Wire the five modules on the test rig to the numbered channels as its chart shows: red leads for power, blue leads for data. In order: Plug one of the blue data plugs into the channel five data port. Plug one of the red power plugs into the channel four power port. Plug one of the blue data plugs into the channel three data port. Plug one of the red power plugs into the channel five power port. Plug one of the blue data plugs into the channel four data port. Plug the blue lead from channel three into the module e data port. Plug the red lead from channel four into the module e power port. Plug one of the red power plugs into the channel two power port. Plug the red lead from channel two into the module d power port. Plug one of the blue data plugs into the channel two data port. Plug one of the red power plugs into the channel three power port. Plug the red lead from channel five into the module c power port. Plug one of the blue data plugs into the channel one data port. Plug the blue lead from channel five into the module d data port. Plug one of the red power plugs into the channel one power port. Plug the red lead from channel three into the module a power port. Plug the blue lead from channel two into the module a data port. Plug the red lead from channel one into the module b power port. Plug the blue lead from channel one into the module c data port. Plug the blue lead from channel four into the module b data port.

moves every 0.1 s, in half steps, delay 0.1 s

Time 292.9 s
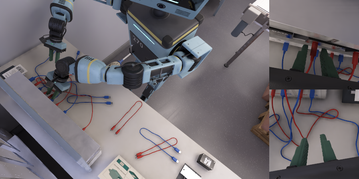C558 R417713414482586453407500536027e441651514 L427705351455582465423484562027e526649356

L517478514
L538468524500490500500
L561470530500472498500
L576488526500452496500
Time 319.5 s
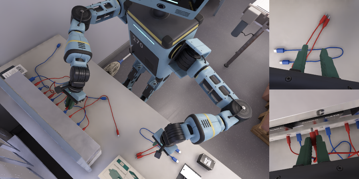C558 R451708339470588463423500563011e460647434 L568713292492600494437500577027e644654321

R493498493
R493500491
R491500491
R491500491
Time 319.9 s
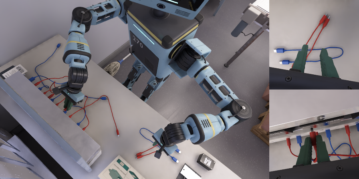C558 R450707338470588463423500563012e461647433 L568713292492600494437500577027e644654321

R491500489
R491500487
R489500487
R487500485
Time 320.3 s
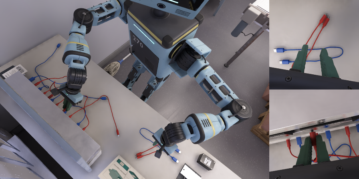C558 R449707337470589464423500564011e463648432 L568713292492599493437500577027e644654321

R484500480
R482500478
R498502496500500500500
R498502496496500502500
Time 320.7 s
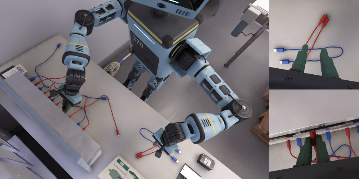C558 R448707336471589465423499564011e464649430 L568713292492599493437500577027e644654321

R498502496
hold
hold
hold
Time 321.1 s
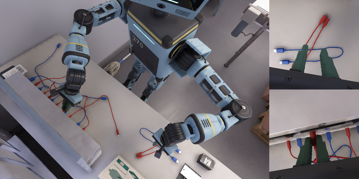C558 R448707336470588464423500564011e463648431 L568713292492600494437500577027e644654321

R498500496 L498502498500498502500
R498500498 L498502496493490507500
R500500500498498502516 L497502492489480513500
L490508477486460515500
R502498502 L482514458485442513500
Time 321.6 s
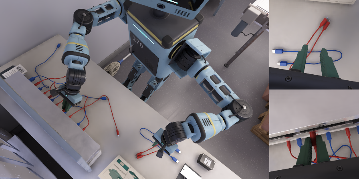C558 R448707336470588463422500563021e463648432 L567713290487598487428500570027e647655323

R509484511 L477520445485432509500
R516470524502502498500 L480520444487428507500
R517466550507504495500 L494520455485426505500
R514478578513508487500 L515520473484424502500
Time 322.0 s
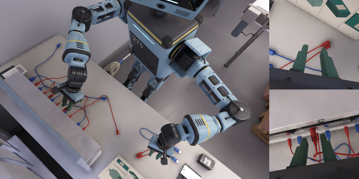C558 R451703340470589464423500564027e459644436 L563717279492595471403500526027e639653318

R502506599520512480500 L546520499484426502500
R489536609525516474500 L574520522486430501500
R483550609527516475500 L597520540488436499500
R484546599525516474500 L603516551490442497500
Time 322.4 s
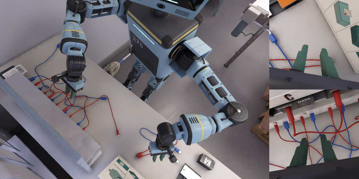C558 R450706361481596480429501571027e450644448 L575722280510591461404499473027e644656321

R488536575520514480500 L605516555490446495500
R493524550514512485500 L603518555491446493500
R498512524 L594526550493448493500e539516534
Re498498504 L580534542497450494500e528516525
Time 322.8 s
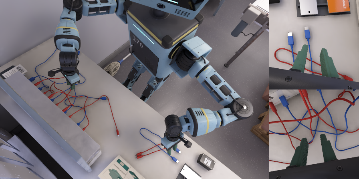C558 R448712375493599493436501577027e447647454 L597725292529588462422499437027e655659329

L546540523498462496500e504506504
L515538508498476500500e487492485
L502528502
hold
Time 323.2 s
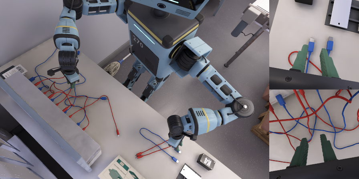C558 R448713375493600493437500577027e447646454 L606734296540586469440499420027e654659328

L498498500500500500500
hold
L500502498502500500500
R500502500 L505514494504498502500
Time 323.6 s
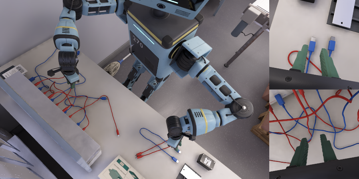C558 R448712375493600493436500577027e447646454 L606734297540586469440499420027e654659328

L511530493504498504497
L513540495504500504500
L510542497
L504538498502500502500
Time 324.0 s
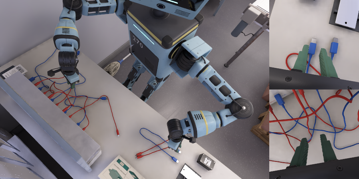C558 R448713375493600493436500577027e447646454 L607740295538588472440500420024e654659328

L502530498
L500516500
hold
hold
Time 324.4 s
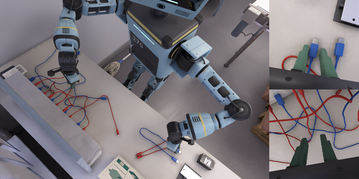C558 R448713375493600493436500577027e447646454 L608746295537589472441500420024e652659327

L500500500500500500476
hold
hold
hold
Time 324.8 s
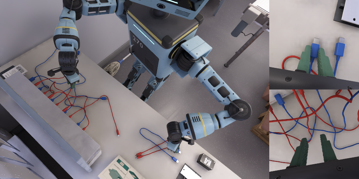C558 R448713375493600493436500577027e447646454 L608746295537589472441500420015e652659327

hold
hold
L500478500500504500500
L494458499500510500500
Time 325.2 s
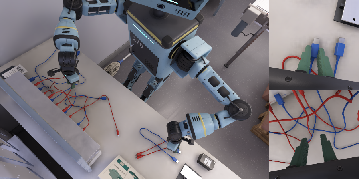C558 R448713375493600493436500577027e447646454 L608745295537589472440500420015e653659328

L469446505498522500500
L440446512498532498500
L408462519498540498500
L387482523500542498500
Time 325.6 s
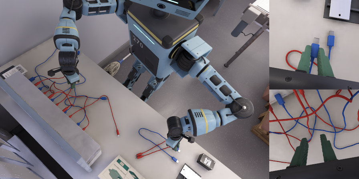C558 R448713375493600493436500577027e447646454 L599734297532588465426499432015e651658326

L381492524500542498500
L381492524500542500500
L381492526500542502500
L379492526500542502500
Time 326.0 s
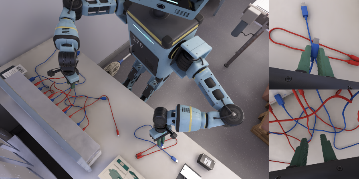C558 R448713375493600494436500577027e447646454 L573732302520588456409500459015e631658315

L381492524498542500500e401490470
L379492524498542500500
L379490524500542500500
L381492524500542500500
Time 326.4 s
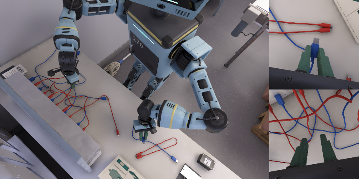C558 R448713375493600494436500577027e447646454 L547730307506587451401500489015e610656310

L381492524500544502500
L381492524500544502500e415490502
L381490524500542502500
L381490524498542502500
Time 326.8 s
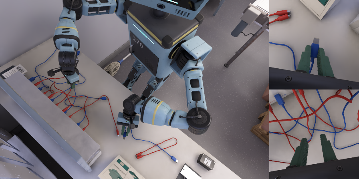C558 R448713375493600494436500577027e447646454 L521728312490587452402500521015e591655310

L381492524498542502500
L386498519500542502500
L401516502500538502500
L423532484500532502500
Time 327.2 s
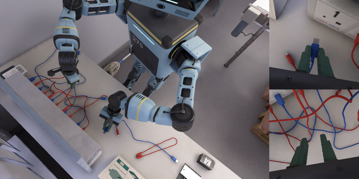C558 R448713375493600493436500577027e447646454 L496728316475587457413500550015e575655313

L450538473500522502500
L473532473500514502500
L489520485
L499506494500502500500
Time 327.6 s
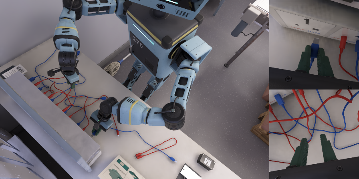C558 R448713375493600494436500577027e447646454 L486735311468586461422500562015e572659314

hold
hold
hold
hold
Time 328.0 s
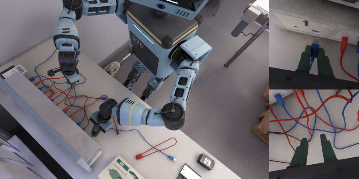C558 R448713375493600493436500577027e447646454 L486735311468586461422500563015e572659314

hold
hold
hold
hold
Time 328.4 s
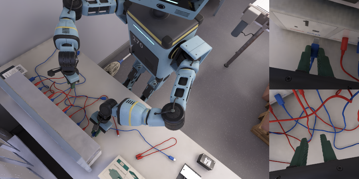C558 R448713375493600493436500577027e447646454 L486735311468586461422500563015e572659314

L500500496
L499500490
L497500488500502500500
L497500488
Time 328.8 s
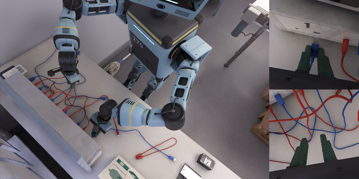C558 R448713375493600493436500577027e447646454 L486735309468586461422500563015e573659314

L497500490
L497500490
L495500491
L493500491
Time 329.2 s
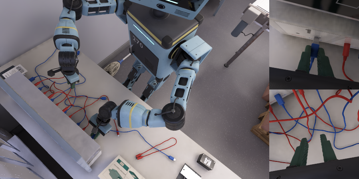C558 R448713375493600493436500577027e447646454 L485735307468586461423500563015e573659314

L491498491
L487498487
L485500484
L482500480
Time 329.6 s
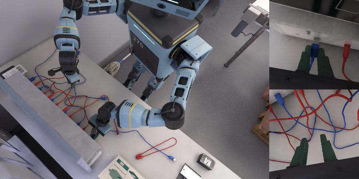C558 R449712376493599493436500577027e447646454 L485735307470587462422500563015e572659315

L480500476
L496502498498502502500
hold
hold
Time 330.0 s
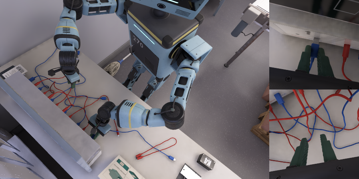C558 R448713375493600493436500577027e447646454 L484735307469587462423500564015e572659315

hold
hold
L500502498
L500502500500500502500
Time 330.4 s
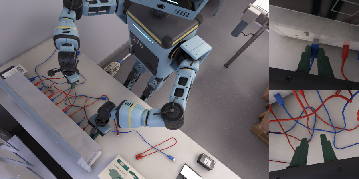C558 R448713375493600493436500577027e447646454 L484735307469587461423500564015e572659315

L505500507
L511500515
L510500521500498500500
L508500521
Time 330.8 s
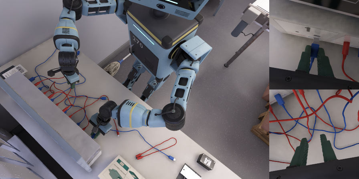C558 R448713375493600493436500577027e447646454 L486735310468586461423500563015e573659314

L503502514
hold
L500500502
hold
hold
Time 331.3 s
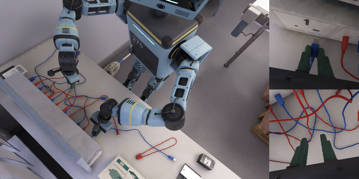C558 R448713375493600493436500577027e447646454 L486735311468586461422500563015e573659314

L499500494
L497500490
L497500490
L497500490
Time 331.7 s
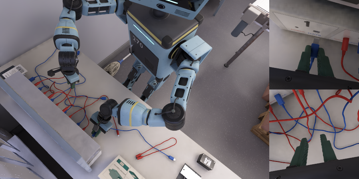C558 R448713375493600493436500577027e447646454 L486735310468586461422500563015e573659314

L497498488
L495498489
L493500491
L493500491
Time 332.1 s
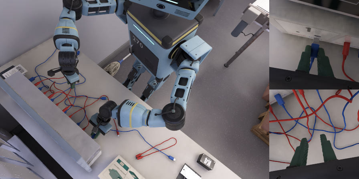C558 R448713375493600493436500577027e447646454 L486735308468586461422500563015e573659314

L493500491
L493500491
L493500489
L491500487
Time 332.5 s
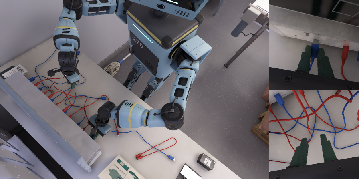C558 R448713375493600493436500577027e447646454 L484735307468587461422500563015e572660315

L489500485
L489500485
L488500483
L484500478
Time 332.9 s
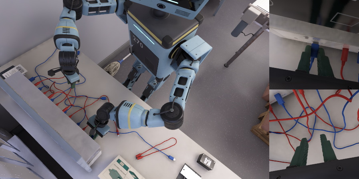C558 R448712376493600493436500577027e447646454 L483735306469587462422500563015e571660315

L486500480
L498502498500500502500
L498502498498500502500
hold
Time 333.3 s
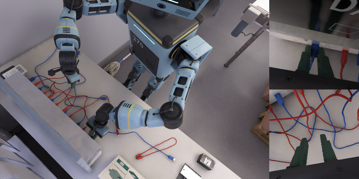C558 R448713375493600493436500577027e447646454 L483735305469587462422500563015e571660315

hold
hold
hold
R498502502495510508500 L500500498
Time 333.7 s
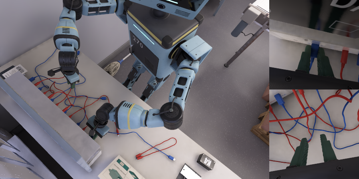C558 R448713375493600493436500577027e447646454 L483735305469587461422500563015e571660315

R493502509490522515500 L502500498498502502512
R478504540490540517500 L502500500
R463508573490556515500 L504498502500500500500
R454512596495566512500 L509484511
